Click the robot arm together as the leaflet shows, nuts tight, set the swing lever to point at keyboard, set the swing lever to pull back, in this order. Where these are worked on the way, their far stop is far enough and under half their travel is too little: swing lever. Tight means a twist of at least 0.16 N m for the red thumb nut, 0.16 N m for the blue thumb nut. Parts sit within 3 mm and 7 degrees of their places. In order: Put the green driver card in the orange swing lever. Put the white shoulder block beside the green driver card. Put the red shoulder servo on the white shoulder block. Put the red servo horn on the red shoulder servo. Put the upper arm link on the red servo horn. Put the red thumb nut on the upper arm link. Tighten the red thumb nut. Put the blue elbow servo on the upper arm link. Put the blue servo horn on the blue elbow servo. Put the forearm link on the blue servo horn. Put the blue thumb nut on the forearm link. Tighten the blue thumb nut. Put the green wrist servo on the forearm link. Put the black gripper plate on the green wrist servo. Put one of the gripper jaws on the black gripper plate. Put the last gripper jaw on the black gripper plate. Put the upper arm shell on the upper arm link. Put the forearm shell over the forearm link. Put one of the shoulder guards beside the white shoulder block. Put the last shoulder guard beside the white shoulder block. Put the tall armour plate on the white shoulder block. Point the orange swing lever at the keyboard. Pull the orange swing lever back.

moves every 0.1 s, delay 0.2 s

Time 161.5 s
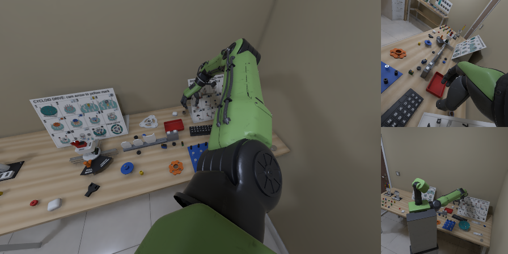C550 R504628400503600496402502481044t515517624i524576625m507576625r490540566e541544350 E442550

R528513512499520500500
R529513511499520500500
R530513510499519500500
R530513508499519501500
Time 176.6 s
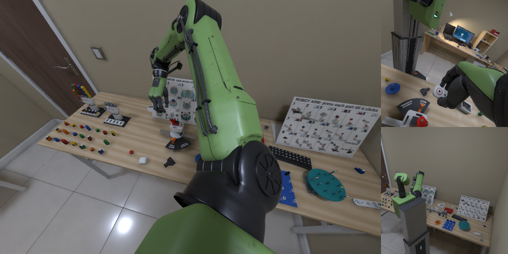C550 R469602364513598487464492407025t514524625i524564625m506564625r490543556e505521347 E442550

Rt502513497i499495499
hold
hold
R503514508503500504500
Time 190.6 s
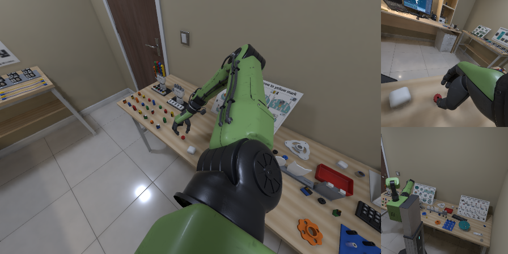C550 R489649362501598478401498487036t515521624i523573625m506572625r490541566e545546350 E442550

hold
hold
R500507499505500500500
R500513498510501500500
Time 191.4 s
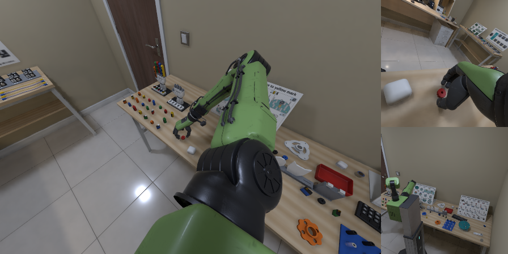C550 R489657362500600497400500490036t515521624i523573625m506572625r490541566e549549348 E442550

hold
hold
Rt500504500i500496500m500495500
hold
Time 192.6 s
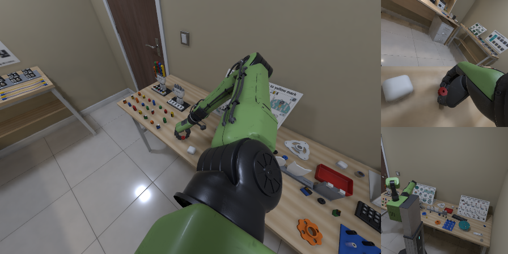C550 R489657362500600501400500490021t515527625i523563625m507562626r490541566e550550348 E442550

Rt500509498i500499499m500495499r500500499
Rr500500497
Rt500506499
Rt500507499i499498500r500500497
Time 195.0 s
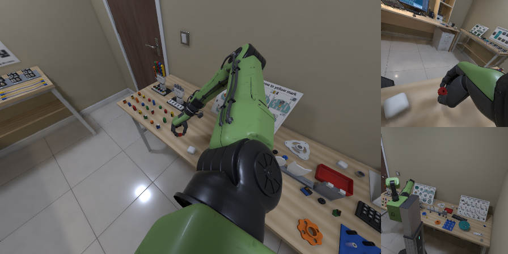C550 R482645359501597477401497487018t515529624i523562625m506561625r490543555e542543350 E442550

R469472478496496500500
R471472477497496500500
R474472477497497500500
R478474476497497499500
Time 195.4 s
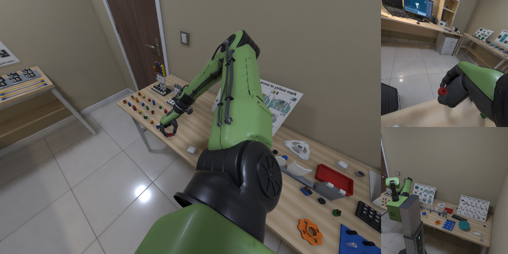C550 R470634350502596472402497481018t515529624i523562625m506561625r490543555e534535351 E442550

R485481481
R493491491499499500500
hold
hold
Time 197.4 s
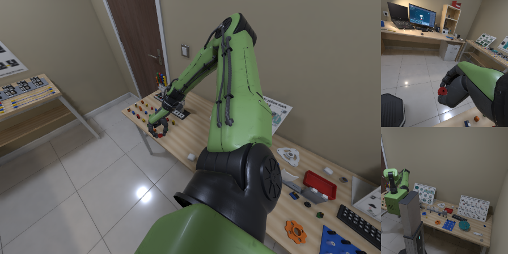C550 R463625343504595469403497478018t515529624i523562625m506560625r490543555e530528350 E442550

R501493500e500491500
R500498500500500500500
hold
hold
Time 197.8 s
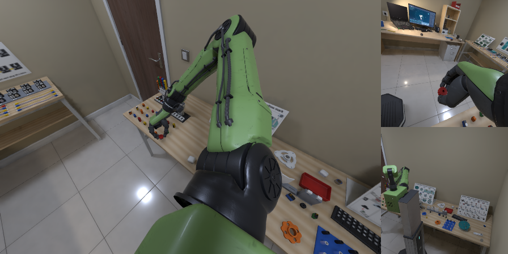C550 R463627343504595470402497478018t515529624i523562625m506560625r490543555e530529350 E442550

hold
B500500499
B501500494
B504500485
B507500474
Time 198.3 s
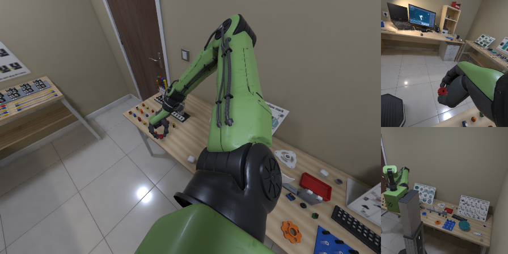C550 R463627343504595469402497478018t515529624i523562625m506560625r490543555e530529350 E442550

R500501501 B509500463
B511500453
B514499444
B516499437
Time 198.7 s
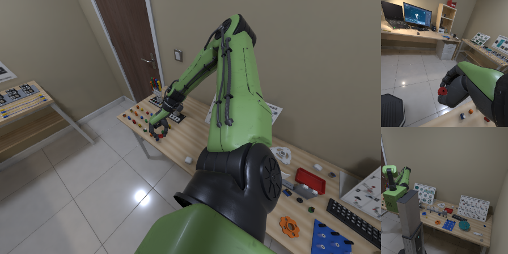C550 R463627343504595470402497478018t515529624i523562625m506560625r490543555e532529350 E442550

B517499430
B518499425
R500500500 B520499420
B520498418
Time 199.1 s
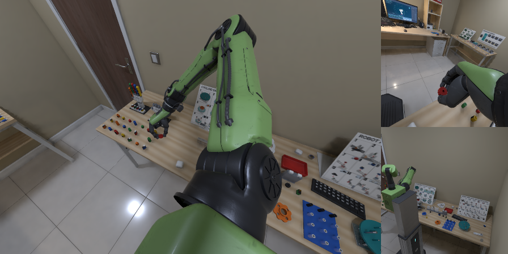C550 R463627343504595470402497478018t515529624i523562625m506560625r490543555e533529350 E442550

B520498416
B520498418
B520498421
B519499424
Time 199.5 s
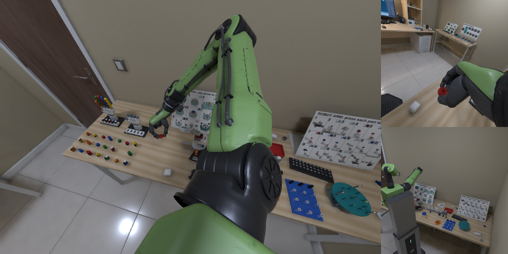C550 R463627343504595470402497478018t515529624i523562625m506560625r490543555e533529350 E442550

B518499429
B516499435
B514499442
Rt499510498i500496500 B512499451
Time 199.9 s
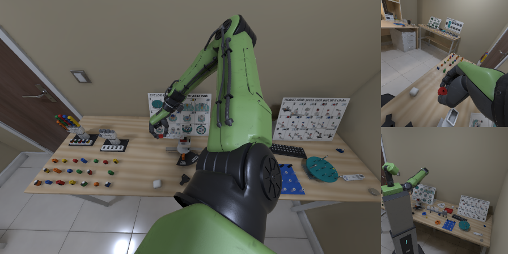C550 R463627343504595470402497478018t515529624i523562625m506560625r490543555e532529350 E442550

B510499460
B507499470
Rt500507498i499498499m500495498 B504500481
R499499499
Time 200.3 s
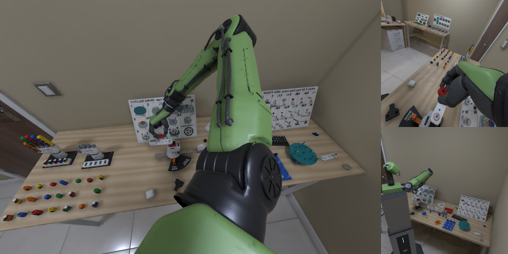C550 R463627343504595470402497478018t515529624i524562626m506560625r490543555e531529350 E442550

B501500495
Rr500500501 B500500494
B500500494
hold
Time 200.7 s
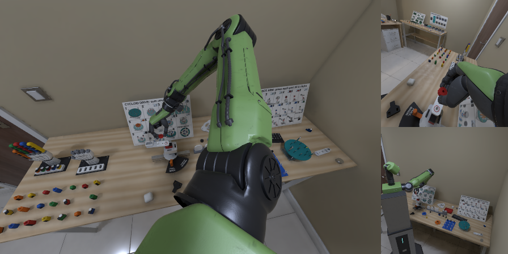C550 R463627343504595470402497478018t515528624i523562625m507560625r490543555e530529350 E442550

hold
hold
hold
R500498500
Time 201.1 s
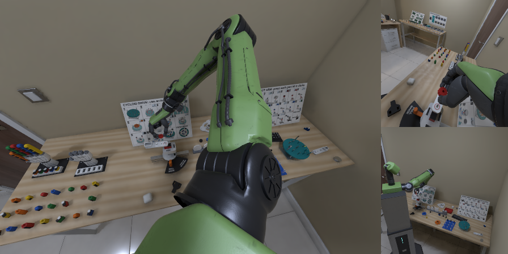C550 R463627343504595470402497478018t515528624i523562625m507560625r490543556e530529350 E442550

R500494500e500494500
R500492500e500491500
R500494499e500494500
Rt501508499
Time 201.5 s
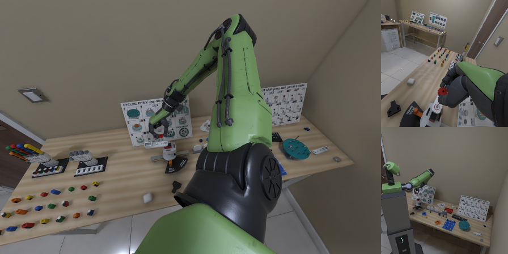C550 R463626343504595469402497478018t515528624i523562625m507560625r490543556e530528350 E442550

hold
hold
R500500500
R500501500501500500500
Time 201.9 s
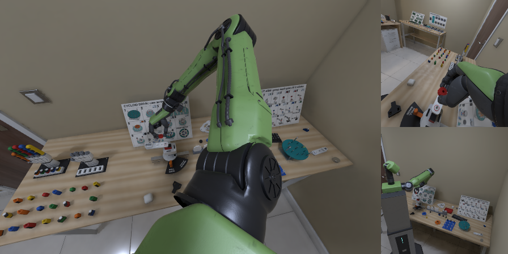C550 R463627343504595469402497478018t515528625i523562625m507560625r490543556e530529350 E442550

R501511500505501501500
R503522500510502502500
R505526500514502502500
R505523499516502502500
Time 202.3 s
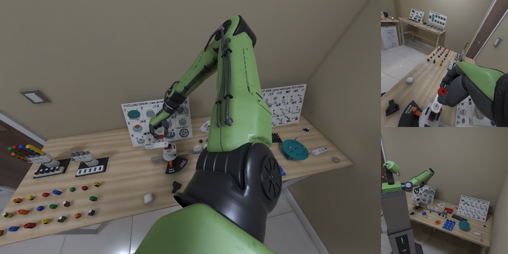C550 R464631343502597476402497479018t515528625i523563625m507560625r490543556e531530350 E442550

R503518498517502502500
R502512497516501502500
R501506498511501501500
hold
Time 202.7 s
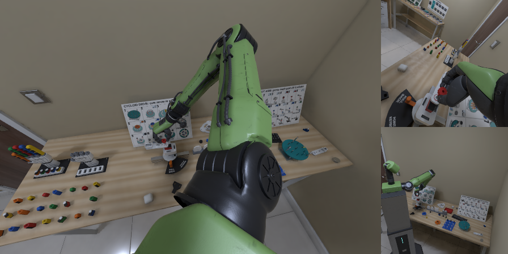C550 R465639343499600499402499481018t515528625i523563625m507560625r490543556e533534351 E442550

hold
R499500500
hold
R499500500499500499500
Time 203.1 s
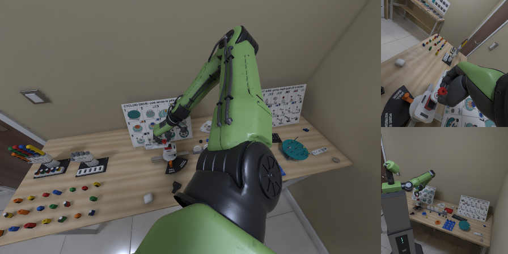C550 R465640343499600503402499482018t515528625i523563625m507560625r490543556e534534351 E442550

R499500500498500498500
hold
R500500500499500499500
R500500500
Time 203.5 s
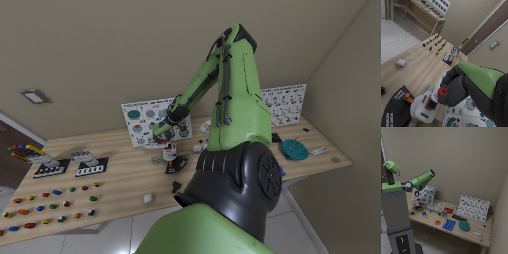C550 R465640344501600501402501482018t515528625i523563625m507560625r490543556e532533351 E442550

hold
hold
hold
R501501500501500499500
R502503500
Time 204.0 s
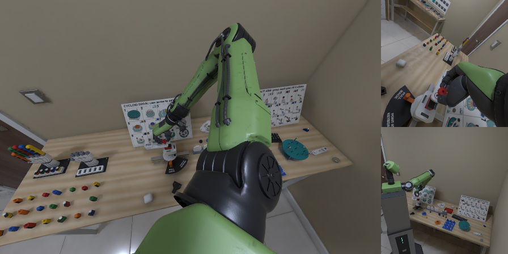C550 R465640344501600501402501482018t515528625i523563625m507560625r490543556e531533351 E442550

R501502499500500499500
hold
R500500500
hold
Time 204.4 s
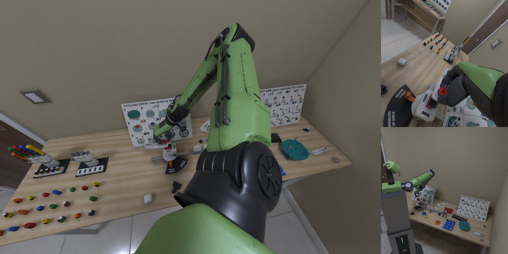C550 R466641344502600502402503482018t515528625i523563625m507560625r490543556e530533351 E442550

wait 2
R500501500
R500505500e500505500
R500508500e500509500
R500507499e500507500
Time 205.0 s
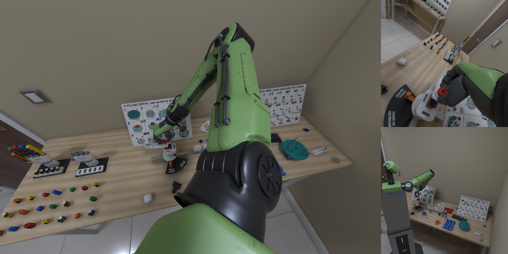C550 R466641344502600502402503482018t515528625i523563625m507560625r490543556e531533351 E442550

hold
Rt500509498
R500500500t500508498
hold
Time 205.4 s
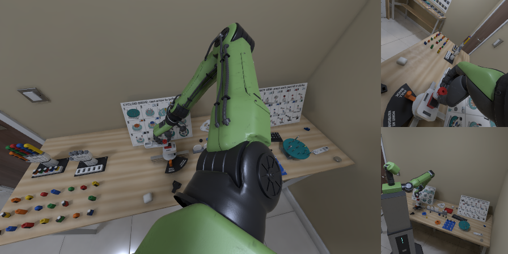C550 R466641344502600502402503482018t515528625i523563625m507560625r490543556e531533351 E442550

hold
R500501500
R500504500
R500505499
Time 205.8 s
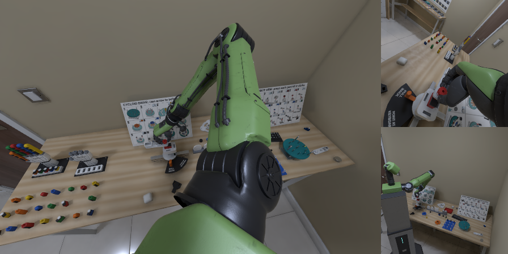C550 R466641344502600502402503482018t515529625i523563625m507560625r490543556e531533351 E442550

hold
Rt500509497i500496499m499494497
Rt500510497
Rt500511497m500493497r500500499
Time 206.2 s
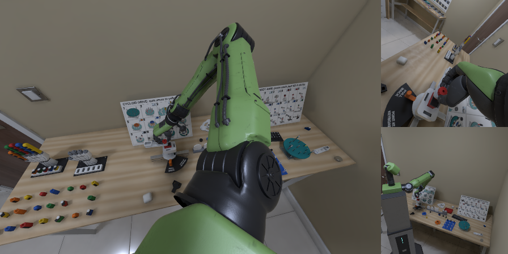C550 R466641344502600502402503482018t515529624i524563625m506560624r490543556e531533351 E442550

Ri499496499m500494498
R501500500499502501500
R501499500495506503500
R502498500491511504500
R502499501489514504500
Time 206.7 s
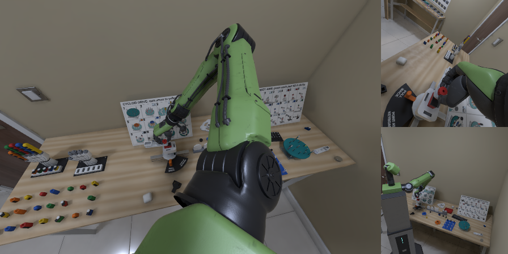C550 R466640344501600499401501486017t514529624i523563625m506560625r490543555e533534351 E442550

R501499501491514503500
R500499500495509502500t503510498i499495499m500492497
R500499499t502506499i500497499m500495498
Rt500502500i500499500m500499500
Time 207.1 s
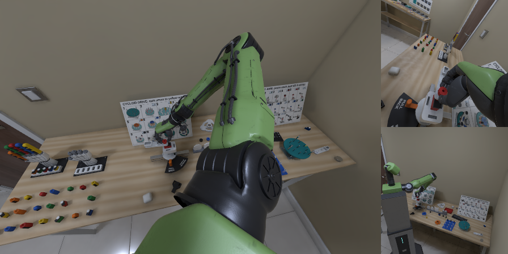C550 R466640344495599487400495503017t514530624i523563625m506561625r490543555e540539350 E442550

Rt500499500i500501500m500501500
Rt500498500i500503500m500502500
Rt500497500i500504500m500503500
Rt500496500i500505500m500506500r500499501
Rt501497500m500507500r500498505
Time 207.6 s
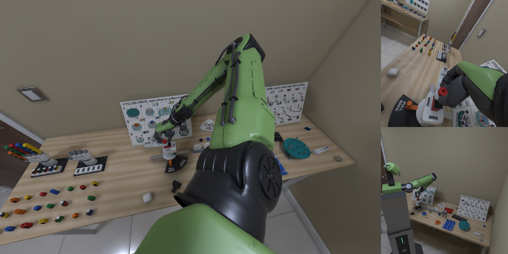C550 R466640344495599487400495504023t513527624i524566626m506564625r490543555e540539350 E442550

Rm500505500
Rm500502500r500499505
Rt501500500r500499506
R500500500503495499500
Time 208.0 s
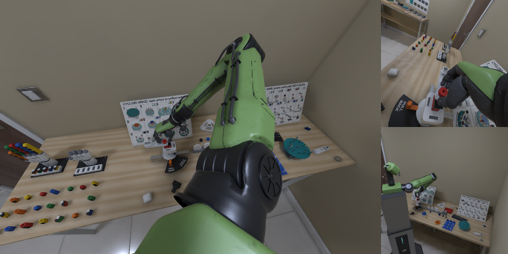C550 R466640344495599487400495503031t514524624i524569626m506570625r490541561e540539350 E442550

R499500498510480497500
R499500496516465495500r500500501
R498500496517457496500
R498499497513460497500
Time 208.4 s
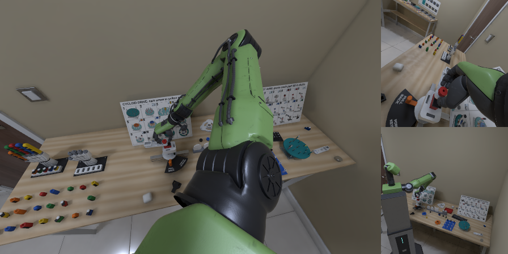C550 R466640343500600499403500477031t515524624i524569626m506570625r490540565e532534351 E442550

R500499499507477499500
R501500500502492500500
hold
hold
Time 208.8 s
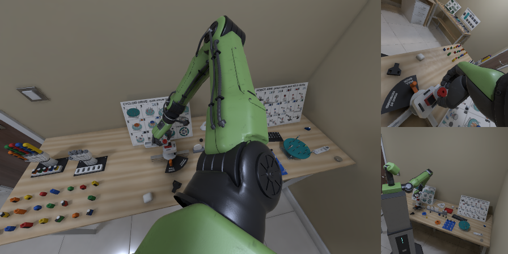C550 R466640343500599512418507444031t515524624i524569626m506570625r490540566e524529351 E442550

hold
Rt500502500i500497500m500498500
Rt500505500i500494500m500495500
Rt500505500i500494500m500495500
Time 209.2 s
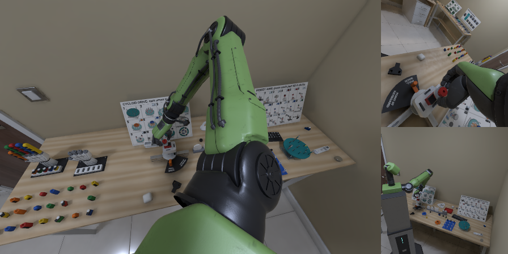C550 R466640343501599511418507444030t515524624i524569626m506570625r490540566e523529351 E442550

Rt500505500i500494500m500495500
Rt500504500i500494500m500495500
Rt500499500i500499500m500495500
Rt500503499i499497499m500499499
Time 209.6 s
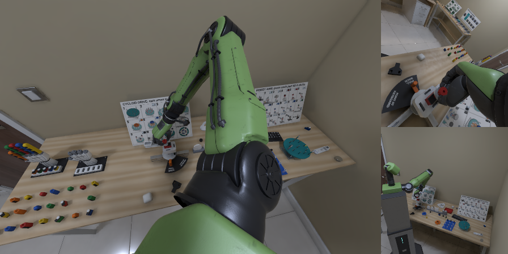C550 R466640343500599511418507444020t515529625i524563626m506564626r490540566e523529351 E442550

Rt501509497i499495498m500497498r500500499
R500500500500501500500t501513497i499493498m500496498r500500497
R499500500498509500500t501511497
R499499501495520500500r500500497
R499499502492528501500r500500497
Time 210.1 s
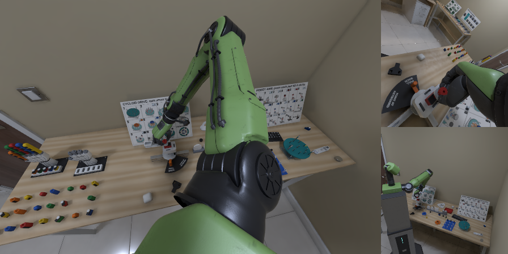C550 R466640343501599511417507445018t515530624i524562626m506563625r490540564e524530351 E442550

R500500502491530503500t502511497m500496498
R500500502489529504500r500500497
R500500502487528504500
R500500502490520503500r500501497
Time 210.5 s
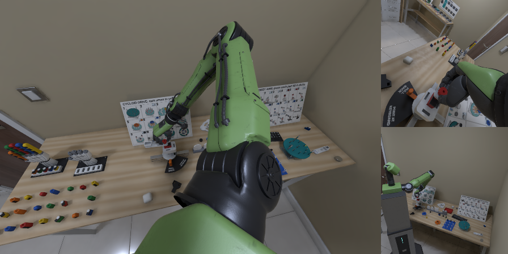C550 R466640343500600499402500480018t515530624i524562626m506563625r490540560e534535351 E442550

Rt501509498i499494498
Rt500504499i500497499m500498499r499500500
R499500500500500500500t500499500i500501500m500501500r500499502
Rt500498500i500502500m500502500
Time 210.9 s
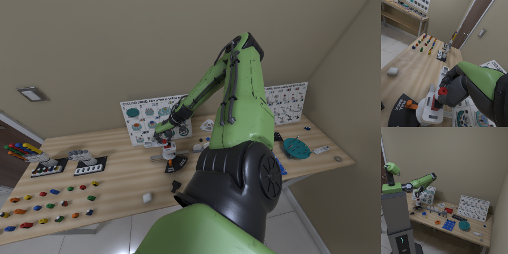C550 R466640344496599488400496503018t515530624i524562626m506563625r490541557e539538350 E442550

Rt500498500i500504500m500504500
Rt500497500i500504500m500504500
Rt500496500i500507500m500505500r500500502
Rt500498500i499505500r500500504
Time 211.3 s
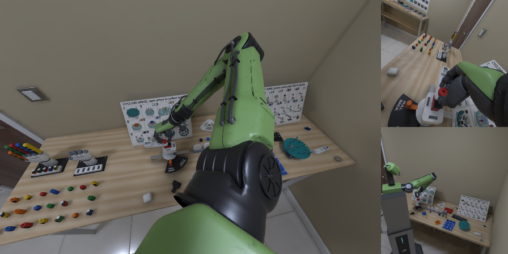C550 R466640344496599488400496503024t515527624i524565626m506566625r490540559e539538350 E442550

Rt500499500r500500505
Rr500500504
Rr500500503
R499500498506488498500
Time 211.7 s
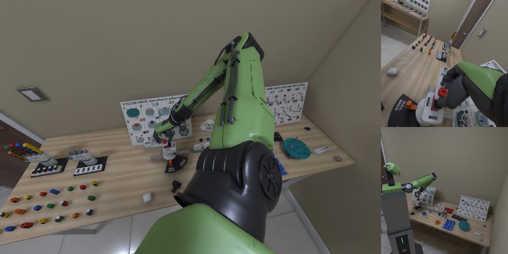C550 R466640344496599488400496503031t515524624i524570626m506570625r490540564e539538350 E442550

R499500497514471495500i500499499
R498500496517460495500
R499499497514457497500t500501500i500498500m500499500
R500499498509468499500t500505500i500496500m500496500
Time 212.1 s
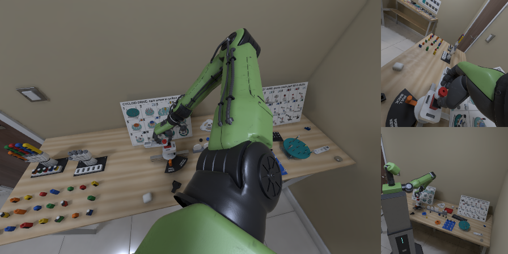C550 R466640343501600500403501477031t515524624i523570625m506570625r490540566e529532351 E442550

R501500500504485500500
Rt500504500i500495500m500496500
Rt500499500i500496500m500496500
Ri500496500m500496500
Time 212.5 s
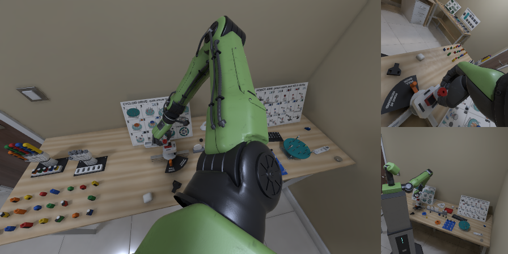C550 R466640343500599512418507444023t515528624i523566625m506566625r490540566e523529351 E442550

Ri500501500m500496500
Rt501502500i500499500m499500500
Rt501508499i500497499m500498499r500500499
Rt501511497i499494498m500497498r500500497
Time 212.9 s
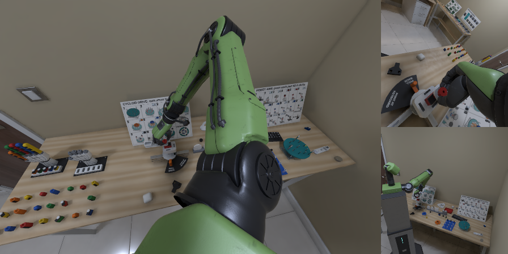C550 R466640343501599512418507444022t515527624i524564625m506563625r490540566e523529351 E442550

Rm500496498
R499500500498509500500t501509498i499494499m500495499r500500497
R499499500495521500500m500495499r500500497
R499499501492528501500t501510498
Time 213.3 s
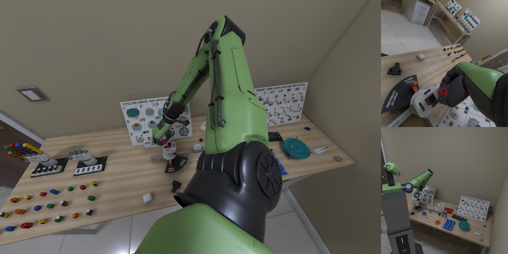C550 R466640343501599512417507445018t515530624i523563625m506563625r490540563e524530351 E442550

R500500502490529503500r500500497
R500500502488529504500t502511497i499495498
R501500502487528504500m499495498r500501497
R500500502490520503500t502511497
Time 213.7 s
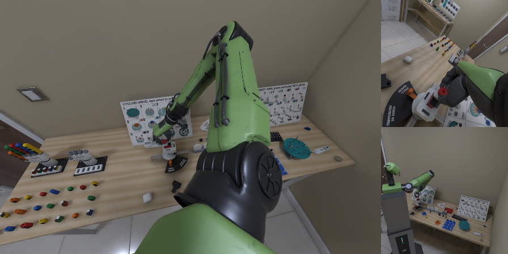C550 R466640343500600499402500480018t514530624i524562626m506562625r490540559e534535351 E442550

Rt502510497m500495498
Rt501504499i500497499m500498499
Rt500499500i500501500m501500500r500499501
Rt500498500i500502500m500502500
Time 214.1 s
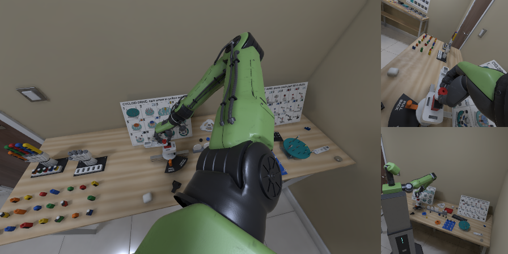C550 R466640344496599488400496503017t515530624i524562625m506562625r490541557e539538350 E442550

Rt500498500i500503500m500504500
Rt500497500i500504500m500505500
Rt500496500i500506500m500506500r500500503
R500500499t500498500r500500505
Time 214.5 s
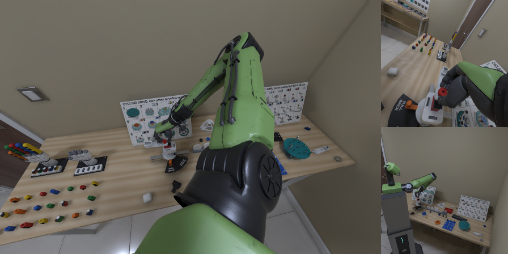C550 R466640344496599488400496503023t515527624i524564625m506565625r490540558e539538350 E442550

Rt500499500r500500505
Rr500500504
Rr500500503
R500500499506488498500
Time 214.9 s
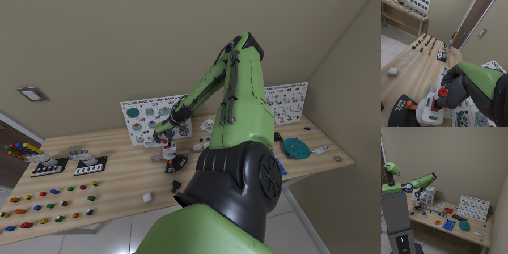C550 R466640343496599488400496503031t515524624i524570625m506570625r490540563e539538350 E442550

R499500497514472495500
R498500497517460495500
R499500497515456497500t500501500i500499500m500499500
R500500498509468499500t500504500i500495500m500495500
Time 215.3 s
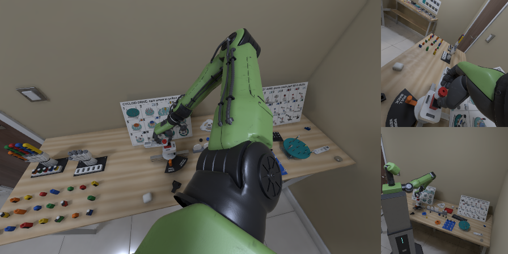C550 R466640343501600500403501477031t515524624i524570625m506570625r490540566e529532351 E442550

R501499500503486500500t500504500
R501499500500497500500t500504500i500495500m500495500
Rt500504500i500495500m500495500
Ri500495500m500495500
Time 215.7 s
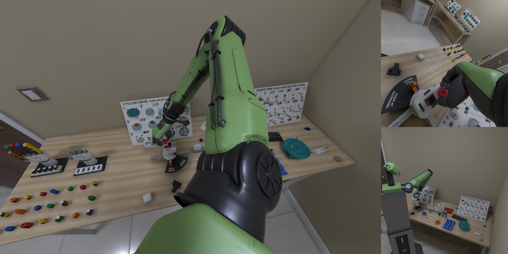C550 R466640343500599511417507444023t515527624i524565625m506565625r490540566e523529351 E442550

Rt501500500i500499500m500499500
Rt501506499i499498499m500498499
Rt501512497i499496499m500497498r500500497
Rt501515496i499494498m500495498
